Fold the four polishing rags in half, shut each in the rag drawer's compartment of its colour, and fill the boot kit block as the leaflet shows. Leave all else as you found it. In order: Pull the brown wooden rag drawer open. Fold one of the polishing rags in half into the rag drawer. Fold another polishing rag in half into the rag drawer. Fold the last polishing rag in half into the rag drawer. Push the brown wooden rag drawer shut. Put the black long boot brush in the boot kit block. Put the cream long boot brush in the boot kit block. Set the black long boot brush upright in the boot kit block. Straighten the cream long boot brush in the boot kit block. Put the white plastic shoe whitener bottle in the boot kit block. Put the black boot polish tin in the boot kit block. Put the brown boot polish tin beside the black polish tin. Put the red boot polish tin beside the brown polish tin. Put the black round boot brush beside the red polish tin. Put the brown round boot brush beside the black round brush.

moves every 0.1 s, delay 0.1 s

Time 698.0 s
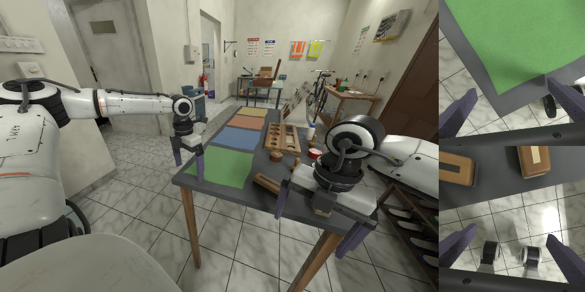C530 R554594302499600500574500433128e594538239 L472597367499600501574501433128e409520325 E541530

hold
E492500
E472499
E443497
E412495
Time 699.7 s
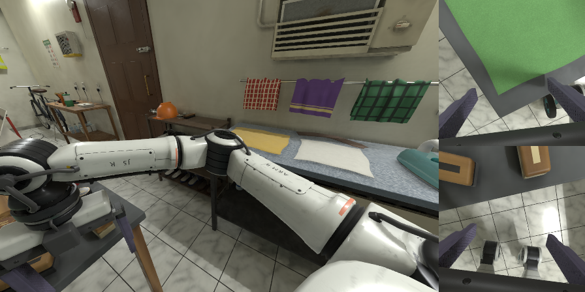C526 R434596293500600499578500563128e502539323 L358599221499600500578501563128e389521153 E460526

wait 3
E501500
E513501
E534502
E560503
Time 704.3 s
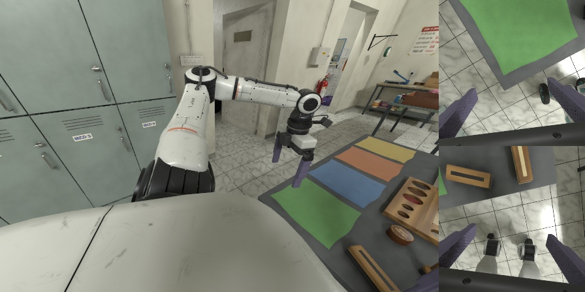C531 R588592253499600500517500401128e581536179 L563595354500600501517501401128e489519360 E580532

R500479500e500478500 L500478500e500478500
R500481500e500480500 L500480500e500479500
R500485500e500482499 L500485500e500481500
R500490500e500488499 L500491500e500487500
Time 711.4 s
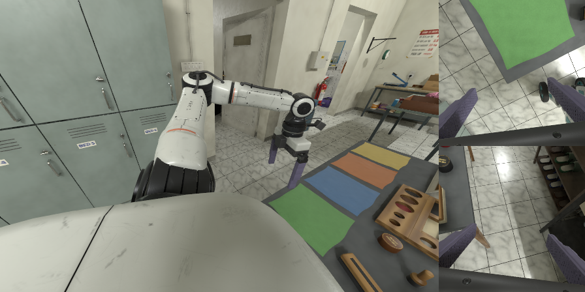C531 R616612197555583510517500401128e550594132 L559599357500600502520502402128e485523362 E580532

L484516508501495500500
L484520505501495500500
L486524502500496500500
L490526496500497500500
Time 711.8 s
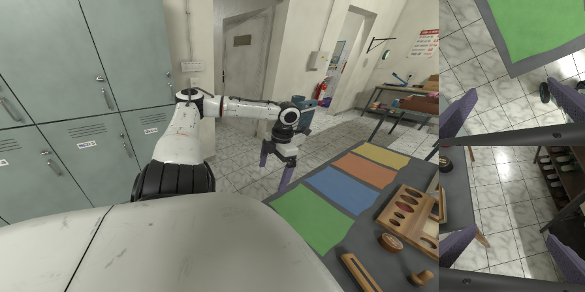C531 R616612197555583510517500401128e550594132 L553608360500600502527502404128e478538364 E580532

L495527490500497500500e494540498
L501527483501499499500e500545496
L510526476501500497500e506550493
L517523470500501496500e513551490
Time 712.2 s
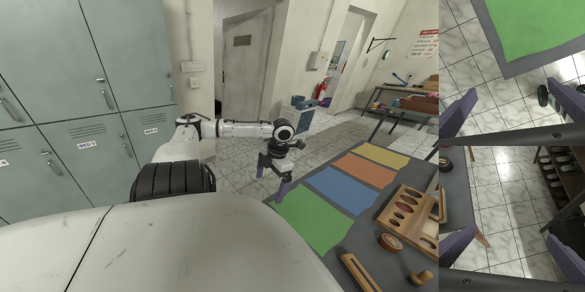C531 R616612197555583510517500401128e550594132 L553621352502600503529502404128e477559362 E580532

L525518463500503495500e521550487
L533511458502504493500e528547483
L538503454503504491500e534542480
L541499452503504490500e537537478
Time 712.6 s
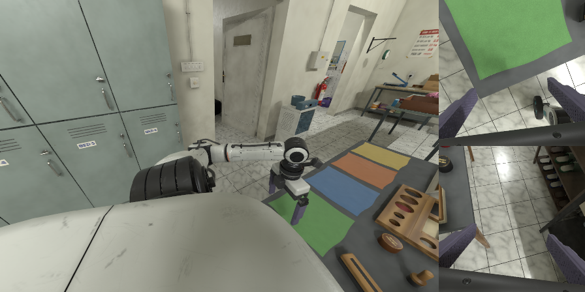C531 R616612197555583509517500401128e550594132 L567625334512599505525502403128e489579355 E580532

L541499452503504489500e536533475
L541499453503503488500e534529473
L539496454503502487500e531525472
L536491454503502487500e529520471
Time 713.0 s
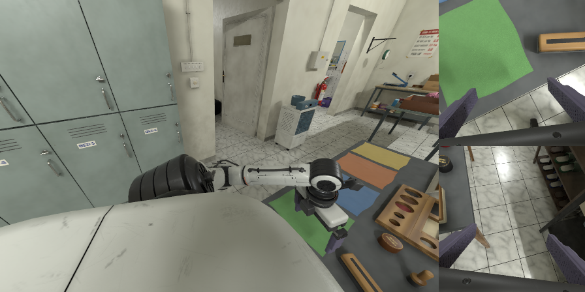C531 R616612197555583509517500401128e550594132 L584624313530595509521503402128e505592342 E580532

L532486456502502487500e527515472
L528483459502502487500e524512475
L524482463501502488500e521509477
L519482468500502490500e518506480
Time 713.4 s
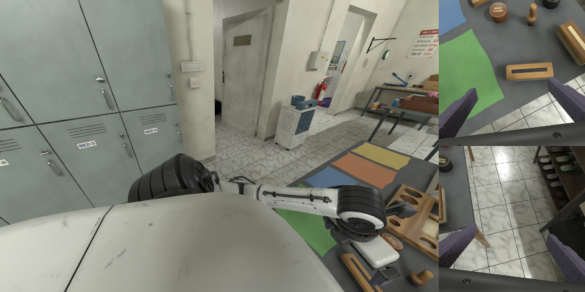C531 R616612197555583509517500401128e550594132 L597617294547588511518502402128e517598330 E580532

L514485474500501492500
L510488481500501494500
L506492488500501496500
L503497494
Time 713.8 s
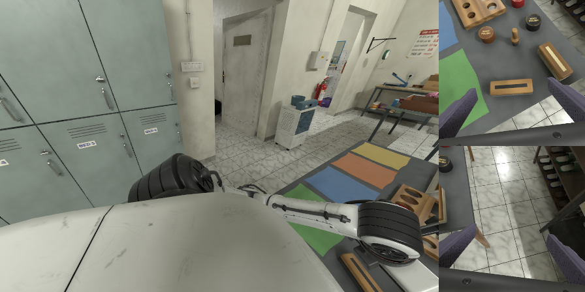C531 R616612197555583510517500401128e550594132 L601611286555583510517501401128e522598325 E580532

hold
hold
L499500501
hold
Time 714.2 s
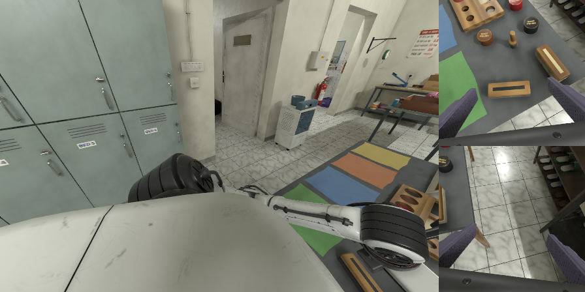C531 R616612197555583510517500401128e550594132 L601611285555583510517501401128e522598325 E580532

L500500500 E498500
E482501
E454502
E421503
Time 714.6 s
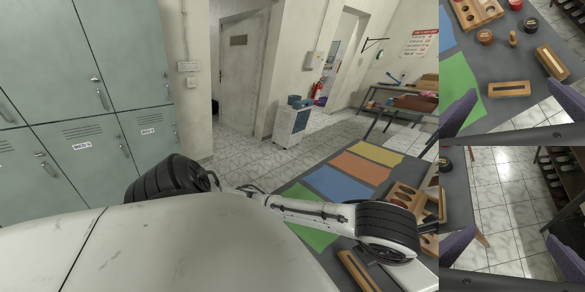C532 R618612205555583513524500403128e557594136 L597611292554583514524501403128e515598326 E575532

E391505
E369506
E360507
E363506
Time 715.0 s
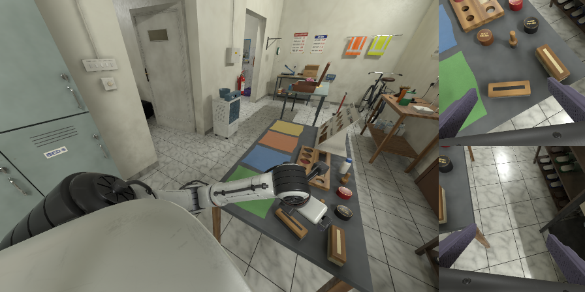C533 R613611267540583539569500428128e595593177 L552611333540583539569501428128e464598321 E545533

E379506
E406504
E441503
hold
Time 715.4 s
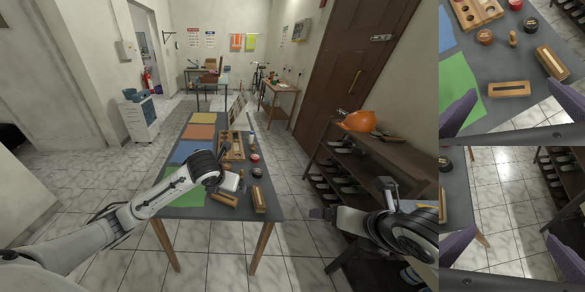C534 R584611313519583553594500465128e608593224 L501610345519583553594501466128e427597296 E519534

hold
hold
hold
hold
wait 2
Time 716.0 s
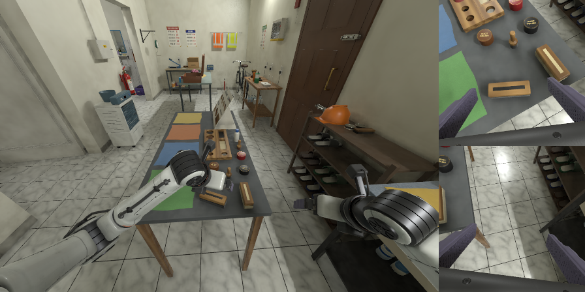C534 R581611317517583553595500469128e608592229 L496610345517583554595501469128e424597293 E517534

E490500
E468500
E438500
E407500
E380500
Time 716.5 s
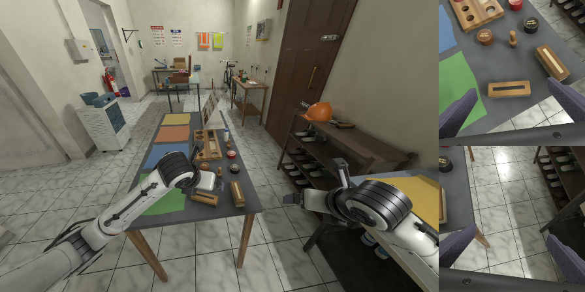C534 R565611329508583556599500485128e607593246 L477610343508583556599501485128e414597280 E508534

E359500
E347500
E343500
E348500
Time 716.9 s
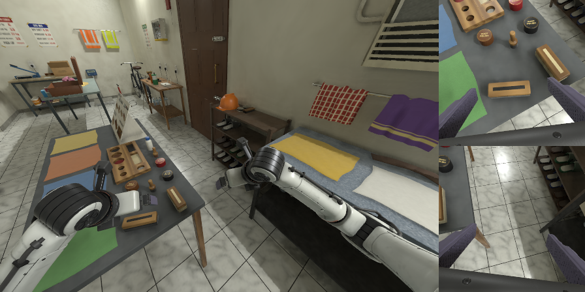C534 R495611349475583550589500545128e577593305 L415610309474583550589501545128e400597222 E473534

E362500
E385500
E414500
E447500
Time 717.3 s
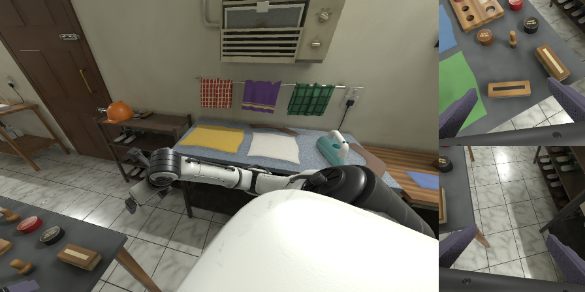C534 R429611326451583528550500587128e521593335 L384610249451583527549501587128e420597168 E439534

hold
hold
hold
hold
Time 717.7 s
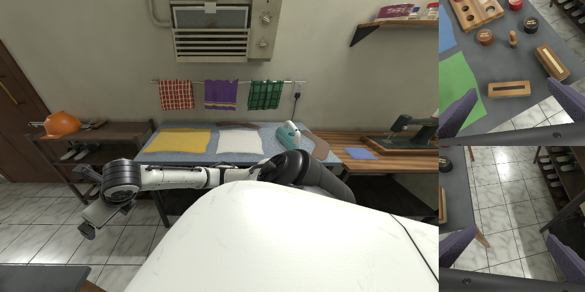C534 R417611316448583521538500593128e507593337 L382610233448583521537501593128e429597158 E431534

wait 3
B500500497
B500500490
B500500481
B500500473
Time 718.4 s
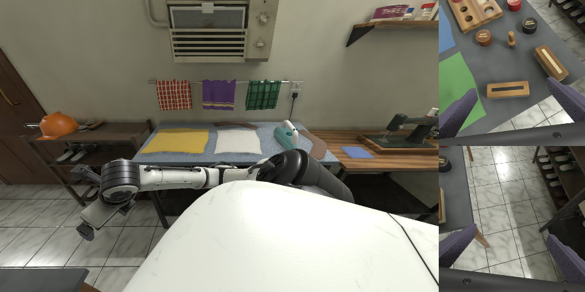C534 R417611316448583521538500593128e508593337 L382610233448583521537501593128e428597159 E431534

B500500465
R500500501 L500500501 B500500457
B500500450
B500500444
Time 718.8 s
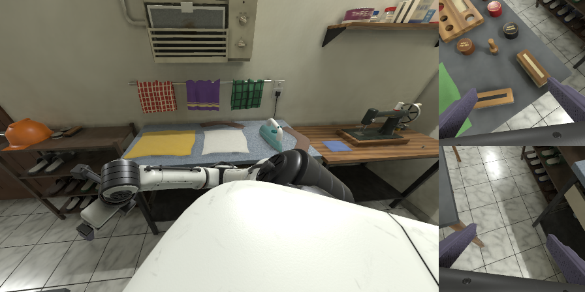C534 R417611316448583521538500593128e509592337 L382610233448583520537501593128e428597160 E431534

R501500500 B500500439
B500500434
B500500429
L500500501 B500500425
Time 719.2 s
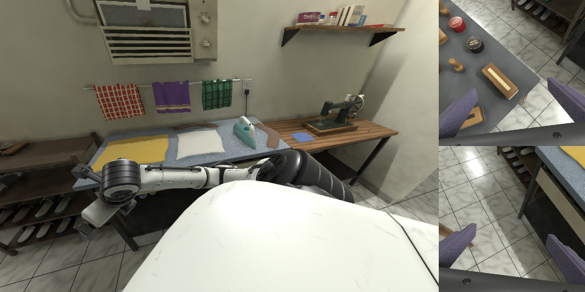C534 R417611316448583521538500593128e510592337 L382610233448583520537501593128e427597161 E431534

B500500422
R500500501 B500500420
B500500419
B500500419
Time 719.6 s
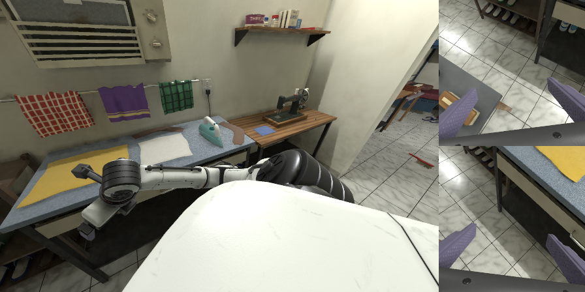C534 R417611316448583521537500593128e511592337 L382610234448583520537501593128e427597161 E431534

B500500420
B500500422
B500500425
B500500428
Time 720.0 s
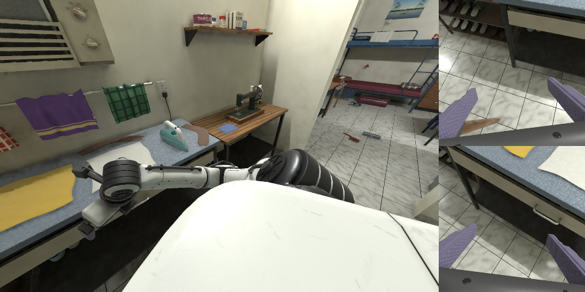C534 R417611316448583521537500593128e510592337 L382610234448583520537501593128e427597161 E431534

B500500432
R500500499 B500500437
B500500442
B500500449
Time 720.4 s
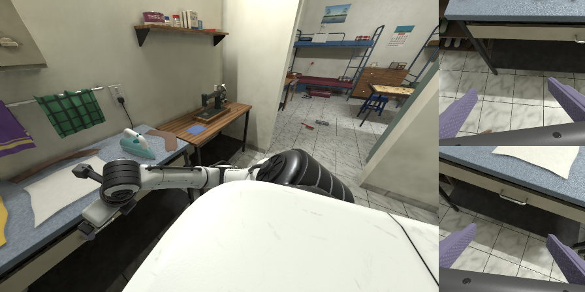C534 R417611316448583521537500593128e509592337 L382610234448583520537501593128e427597160 E431534

L500500499 B500500456
B500500463
B500500471
B500500479
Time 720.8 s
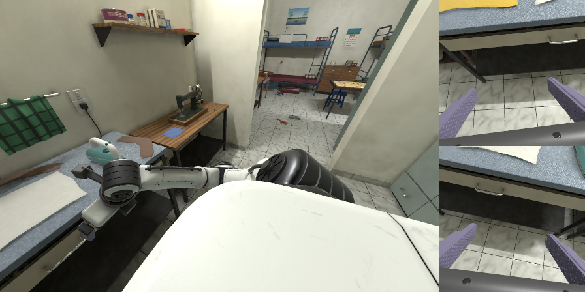C534 R417611316448583521537500593128e508592337 L382610233448583520537501593128e428597159 E431534

R499500499 L500500499 B500500487
hold
L500500499
hold
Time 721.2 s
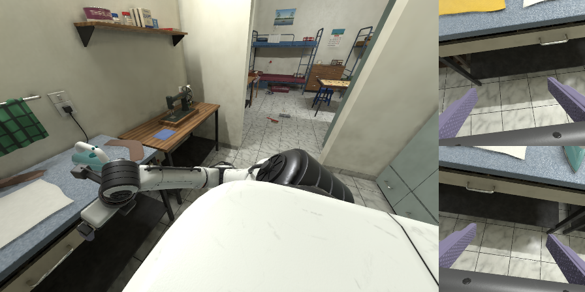C534 R417611316448583521537500593128e506593337 L382610233448583520537501593128e429597158 E431534

hold
hold
E509500
E530502
E561505
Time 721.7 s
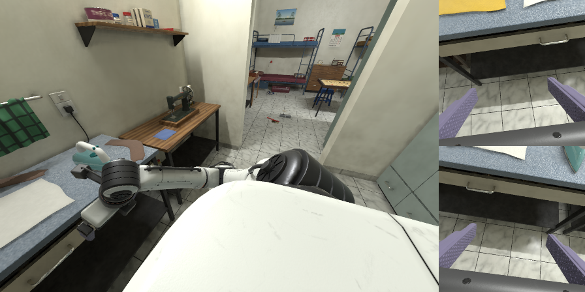C534 R418611318448583522539500592128e509592337 L383610235448583522539501592128e428597159 E432534

E594508
E621510
E639512
E646512
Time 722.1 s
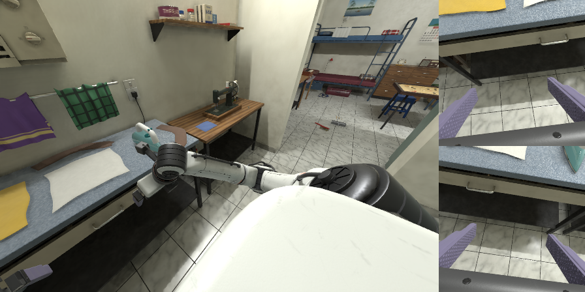C536 R461610343462583541573500568128e552592324 L395609282461583541573501569128e406597194 E456536

E641512
E625510
E599508
E565505
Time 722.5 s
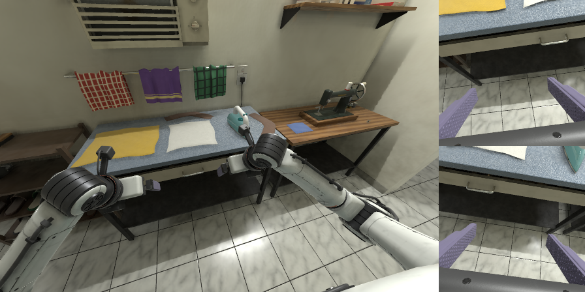C539 R533609345491583555599500515128e596591278 L444608332491583556599501515128e403596253 E490539

hold
hold
hold
hold
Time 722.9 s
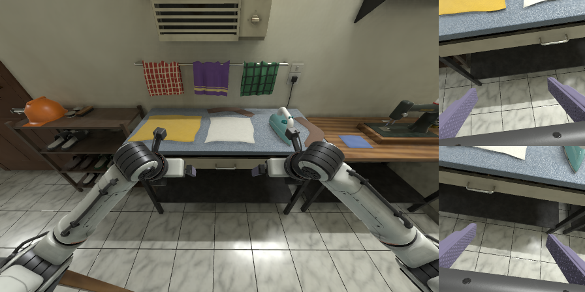C540 R551609338501583556600500498128e603590261 L462608340500583556600501499128e408595269 E500540

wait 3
B498500500
B493500500
B487500500
B480500500
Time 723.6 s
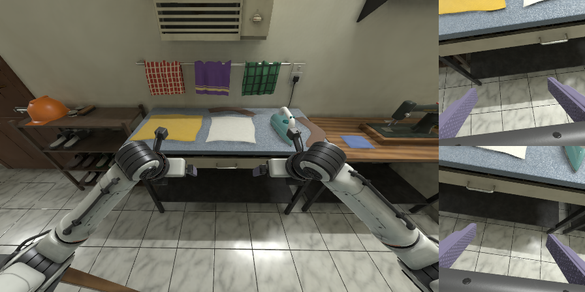C540 R552609337501583556600500498128e603590260 L462608340500583556600501499128e408595268 E500540

B473500500
B466500500
B460500500
B455500500
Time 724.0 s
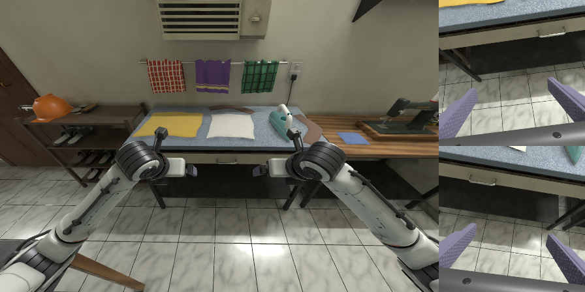C540 R552609338501583556600500498128e603590259 L462608340500583556600501499128e408595267 E500540

B450500501
B446500501
B442500500
B438500500
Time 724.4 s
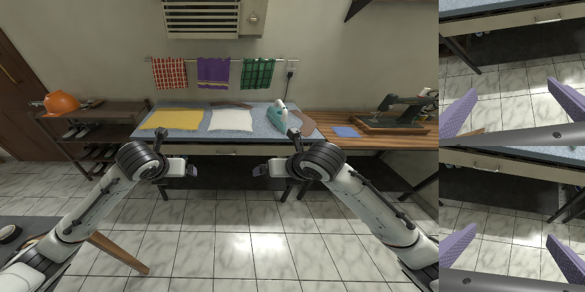C540 R552609338501583556600500498128e603590258 L462608340500583556600501498128e408595266 E500540

B435500500
B432500500
B430500500
B429500500
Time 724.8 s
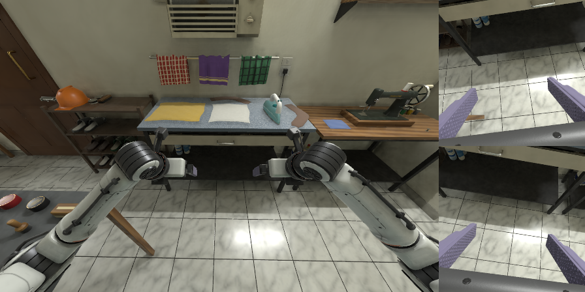C540 R552609338501583556600500498128e603590257 L462608340500583556600501498128e408595265 E500540

B429500500
B429500500
B430500501
B432500501
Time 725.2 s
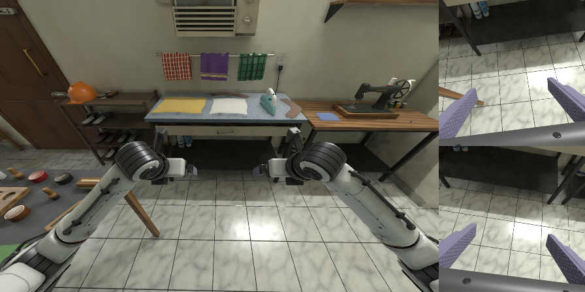C540 R552609338501583556600500498128e603590257 L462608340500583556600501499128e408595265 E500540

B434500500
B436500500
B439500500
B443500500
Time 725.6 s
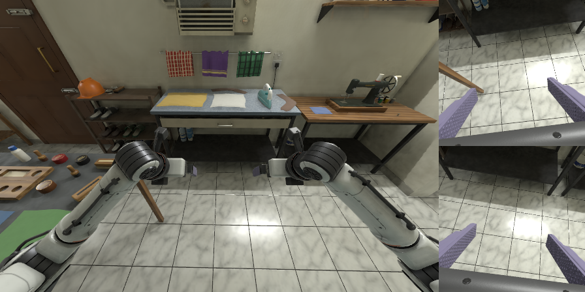C540 R552609338501583556600500498128e603590258 L462608340500583556600501499128e408595266 E500540

B447500500
B452500500
B457500500
B463500500
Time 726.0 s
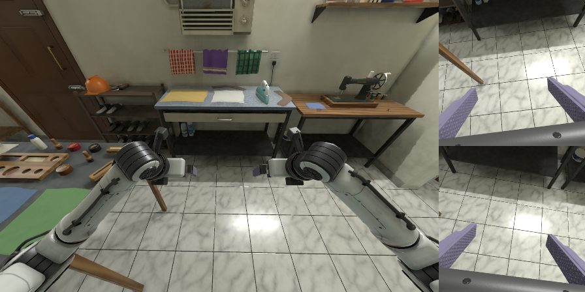C540 R552609338501583556600500498128e603590259 L462608340500583556600501499128e408595267 E500540

B469500500
B476500500
B482500500
B489500500
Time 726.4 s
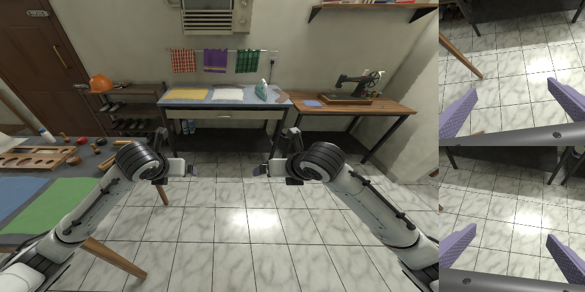C540 R552609338501583556600500498128e603590261 L462608340500583556600501499128e408595269 E500540

B495500501
B499500503
B500500508
B500500516
